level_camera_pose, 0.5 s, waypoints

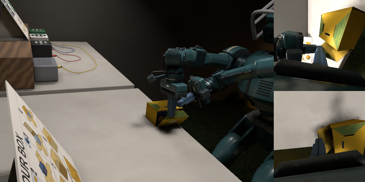R 162 399 839, 5 99 -11, -41 12 90, 0. L 197 374 879, -81 40 -43, 42 91 6, 0. Base. Camera 474, 3 36 93, 100 -9 0
R541600460505599489459512590000 L549594470419540457542591506000 B500500500

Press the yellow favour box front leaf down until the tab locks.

L547595469419540458542591506000
